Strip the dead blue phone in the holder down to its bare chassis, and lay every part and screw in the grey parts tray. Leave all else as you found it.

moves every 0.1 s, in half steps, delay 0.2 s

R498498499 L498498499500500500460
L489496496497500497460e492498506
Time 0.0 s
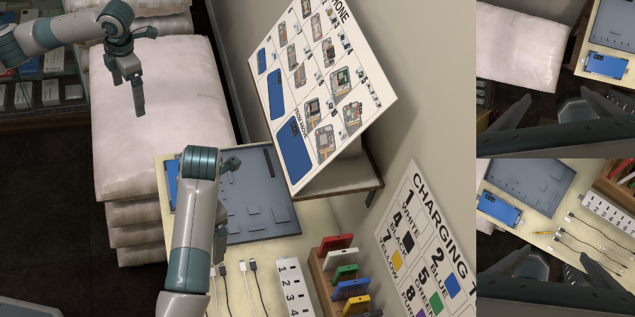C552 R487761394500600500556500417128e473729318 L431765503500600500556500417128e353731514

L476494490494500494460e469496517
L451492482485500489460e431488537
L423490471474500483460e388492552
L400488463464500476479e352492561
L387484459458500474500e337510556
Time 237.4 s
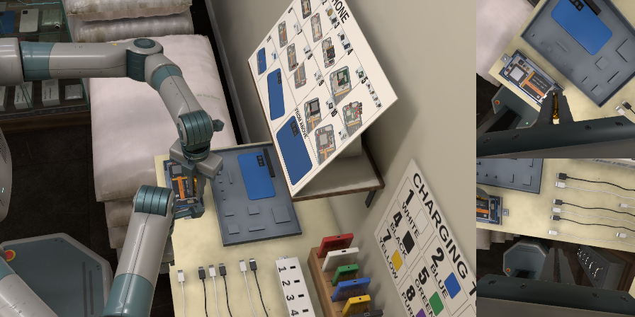C552 R466782385500600500523500403008e446723303 L481794446500600500583500445010e440741519

L498498499500654500500
L498498499500654500500e502482501
L498498499500654500500
L497496501500654500500
L496498501500654500500
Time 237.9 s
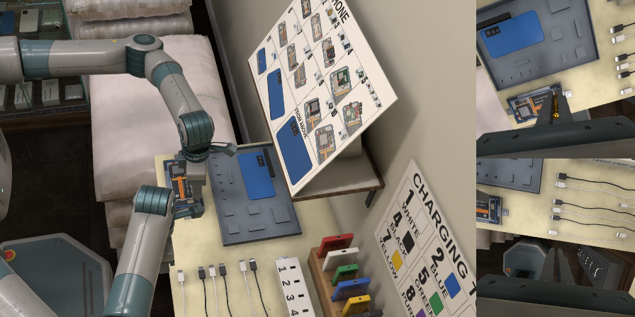C552 R466782385500600500523500403008e446723303 L481795446500600500495500400010e440738519

L497498501500654500500
L497498501498654499500e502484501
L497498501498654499500
L497498503499654497500
L495498503501654498500
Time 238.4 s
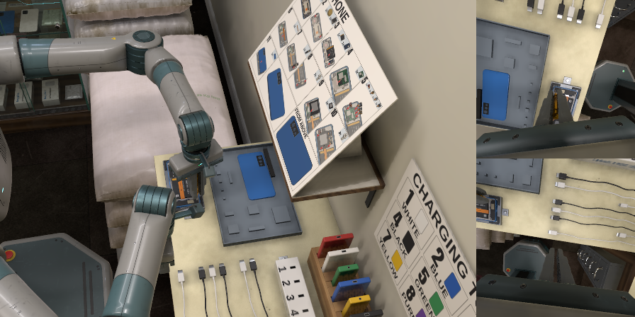C552 R466782385500600500523500403008e446723303 L481795446500600500411500454010e440736520

L495498503501654498500
L497498503500652500500
L497498503500652500500e499492502
L497498503500654500500
L497498501500654500500
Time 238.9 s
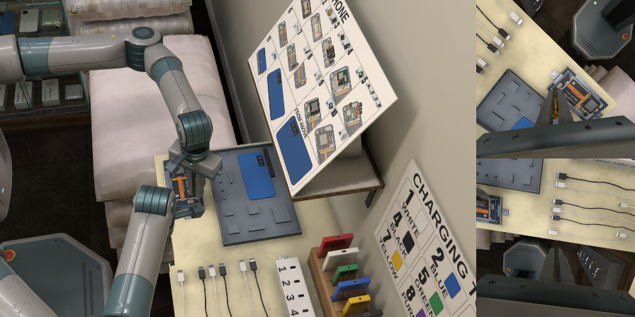C552 R466782385500600500523500403008e446723303 L481795446500600500416500554010e440734521

L497500501500654500500
L499498502500654500500
L499498502500654500500e500492500
L499498502500654500500
L499498502500646500500
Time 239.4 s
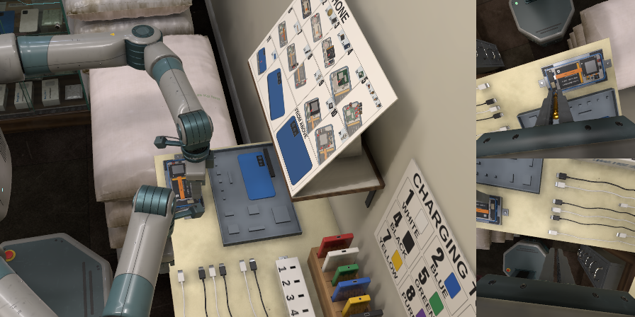C552 R466782385500600500523500403008e446723303 L481795446500600500504500600010e440732521

L499500502498608499500
L497504501498556499500
L497504503500480500500
L496502501500418500500e501504496
L496500501500376500500
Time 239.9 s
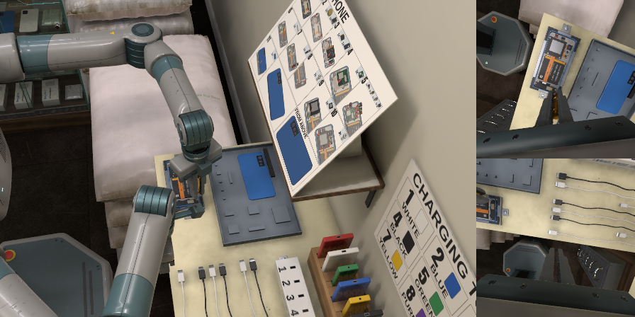C552 R466782385500600500523500403008e446723303 L481795446500600500578500563010e440731521

L496500501500356500500
L497500501500348500500
L497500501500346500500e502506494
L497500501500346500500
L497500501500346500500
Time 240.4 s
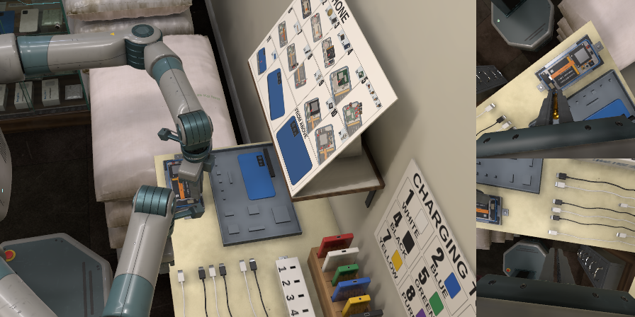C552 R466782385500600500523500403008e446723303 L481795446500600500526500597010e440732521

L497500501500346500500
L497500501500346500500
L497500501500346500500e499512496
L497500501500346500500
L497500501499346502500
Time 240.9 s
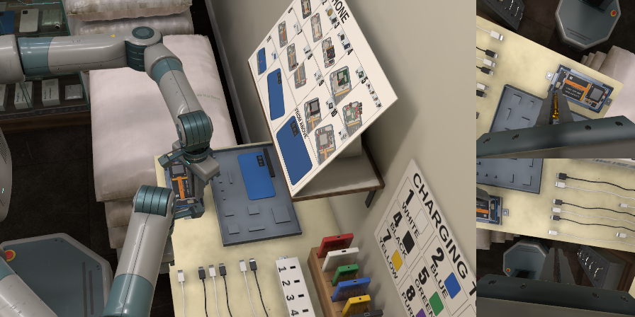C552 R466782385500600500523500403008e446723303 L481795446500600500430500571010e440734521

L499500502499346502500e502508492
L499500504499346502500
L499500504500346500500
L499500504500346500500
L497500503500346500500
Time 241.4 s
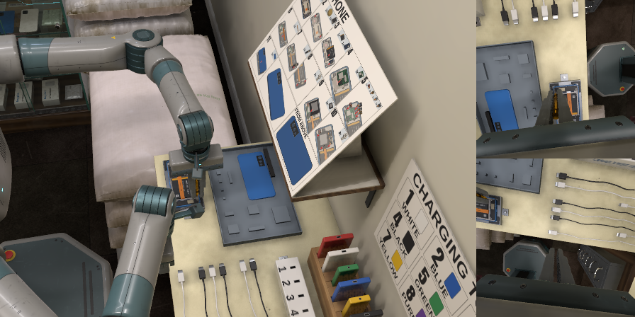C552 R466782385500600500523500403008e446723303 L481795446500600500406500465010e440736520

L497500503500346500500
L497498503500346500500e500514494
L497498503500346500500
L497498503499346502500
L497498503499346502500
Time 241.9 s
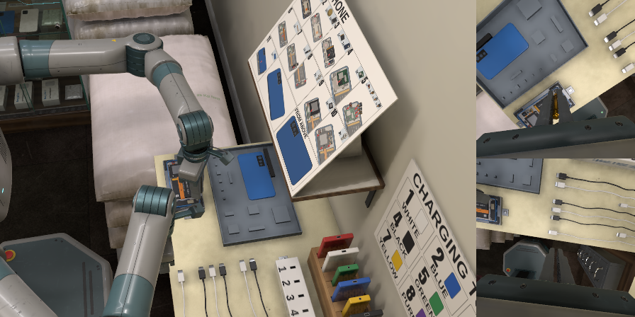C552 R466782385500600500523500403008e446723303 L481795446501600500483500401010e440739520

L496500501499346502500e501514492
L496500501500346500500
L495500503500346500500
L495500503500346500500
L495500503499354502500
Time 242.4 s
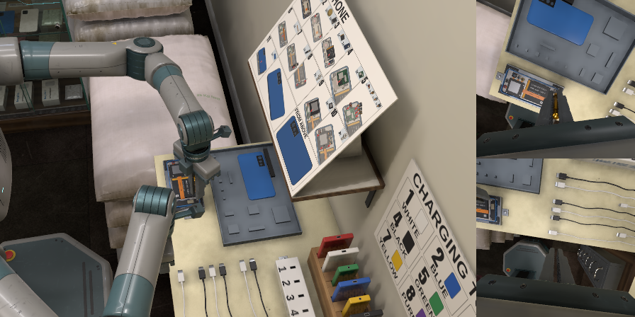C552 R466782385500600500523500403008e446723303 L481795446500600500577500436010e440742520

L495500503499392502500
hold
hold
L496500501500490500500
hold
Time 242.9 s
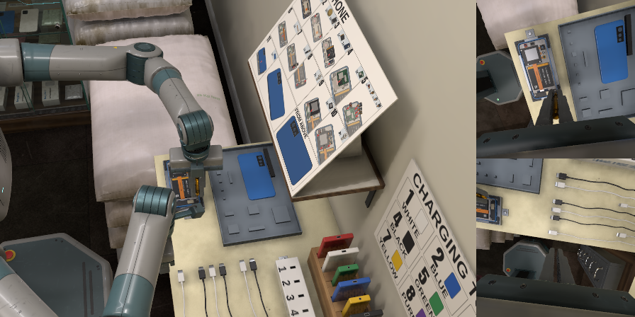C552 R466782385500600500523500403008e446723303 L481795446501600500599499516010e439746519

hold
hold
L496498501
L496494501499510502500
L496494501499548502500
L496494501501592503500e503474503
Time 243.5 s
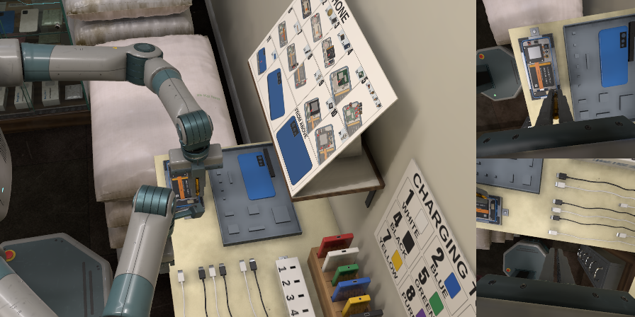C552 R466782385500600500523500403008e446723303 L481795446501600500598499521010e439746519

L496494499502628501500e506448506
L496494499500646500500
L496496499500652500500e505458504
L497496501500654500500
L499498502500654500500
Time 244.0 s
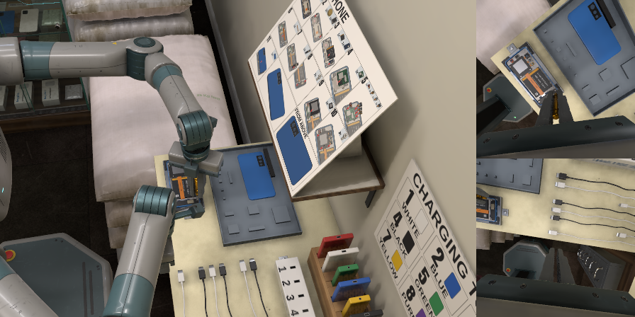C552 R466782385500600500523500403008e446723303 L481795446501600500593499464010e440740520

L499496502500654500500
L497498501500654500500
L497498501500654500500e503482497
L497498501500654500500
L499496502501654498500
